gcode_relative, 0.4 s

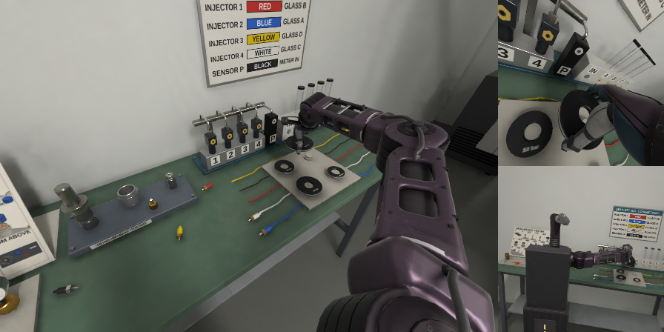R 499 -585 96, -4 4 -100, 72 -69 -5, 81, tips 13 0 105, 18 104 95, 3 106 94, -11 103 94, -24 97 79. Base. Head -39 39. Camera 118 -59 507, 61 -48 -63, -62 -78 0

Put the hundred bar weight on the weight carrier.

G91 G1 X16.7 Y73.1 Z58.0 A-0.1 B0.0 C7.1 S76.7
M100 (index) -0.7 1.6 0.2
M100 (middle) 1.2 0.8 0.0
M100 (ring) 0.8 -1.2 0.5
